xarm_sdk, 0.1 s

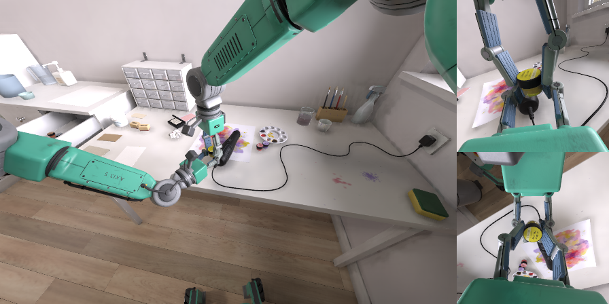R 521 1 228, 0 0 -100, 84 54 0, 33. L 536 -13 200, 71 -71 1, -71 -71 0, 17. Base. Camera 127 -8 569, 73 -9 -67, -12 -99 0
right.set_servo_cartesian([521.1, 1.3, 227.7, 179.8, -0.2, 122.4])
right.set_gripper_position(240)
left.set_servo_cartesian([535.6, -13.1, 200.4, 38.2, -89.5, 96.8])
left.set_gripper_position(127)
base.move(0.0, 0.0, 0.0)

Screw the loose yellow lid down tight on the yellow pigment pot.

right.set_servo_cartesian([521.0, 0.4, 226.4, 180.1, 0.3, 93.4])
right.set_gripper_position(1)
left.set_servo_cartesian([535.8, -12.2, 200.6, -23.1, -89.9, 158.1])
left.set_gripper_position(0)
